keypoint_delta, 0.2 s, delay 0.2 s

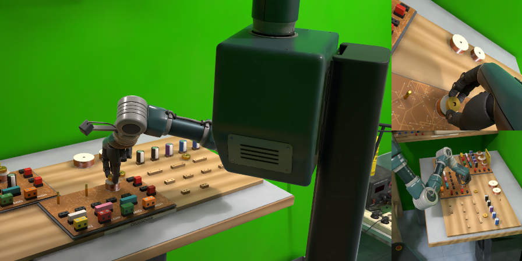R -181 646 1338, -1 100 0, -38 0 92, 17, tips 14 30 124, 24 62 125, 6 62 125, -10 42 56, -22 42 51. Base. Camera 705, 2 36 93, 100 -4 0

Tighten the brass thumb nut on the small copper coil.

R499500500489500513513500488t503520494i499493498m500493496r500500500l501499500 B500500500
